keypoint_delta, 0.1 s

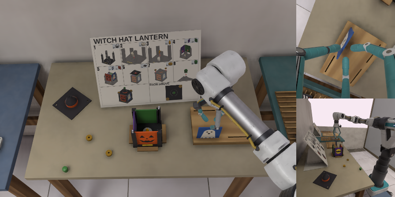R 181 902 494, 0 100 0, 0 0 100, 24, tips 0 -19 200, 15 9 199, -15 9 199. Base. Camera 1048, -4 83 55, 100 4 0

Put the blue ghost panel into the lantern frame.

R501504499501500497501500506t500500500i501501500m500500500 B500500500
